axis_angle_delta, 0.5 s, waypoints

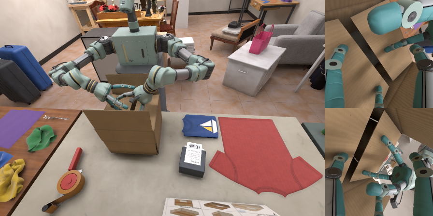R 526 34 1088, -1 82 -57, -1 57 82, 142, tips 0 -82 147, 71 41 147, -71 41 147. L 527 59 1051, 0 -65 -76, 1 -76 65, 142, tips 0 82 146, 71 -41 147, -71 -41 147. Base. Camera 1032 293 1561, -70 -11 -71, -9 99 -7

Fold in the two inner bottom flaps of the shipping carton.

right position: 0.1 0.0 -1.6; rotation: -1.00 -0.01 0.01 2.4; thumb: 0.0 -0.1 0.0; index: 0.0 0.0 0.0; middle: 0.0 0.0 0.0
left position: 0.0 0.2 -1.7; rotation: 1.00 0.04 -0.02 3.8; gripper: 14.1; thumb: 0.0 -0.1 0.1; index: 0.0 -0.1 -0.1; middle: 0.0 -0.2 -0.1
base: 0.0 -0.1 0.0
